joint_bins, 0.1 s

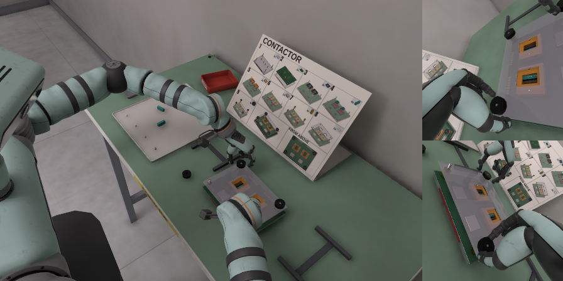R joints 69 67 -57 118 81 -72 61, 513 -155 918, 0 0 -100, 87 50 0, 13, tips 13 22 104, 13 57 105, 6 37 53. L joints 92 42 -78 80 94 -55 33, 615 20 917, 0 0 -100, -71 70 0, 27, tips 13 -12 105, 12 -66 106, 6 -36 62. Torso joints 205. Base. Camera 211 -488 1647, 36 61 -70, 86 -51 0

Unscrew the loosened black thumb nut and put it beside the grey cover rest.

128 128 128 128 128 128 128 0 128 128 128 128 128 128 128 128 128 128 128 128 128 128 128 128 87 128 128 128 128 128 128 128 128 128 128 128 128 128
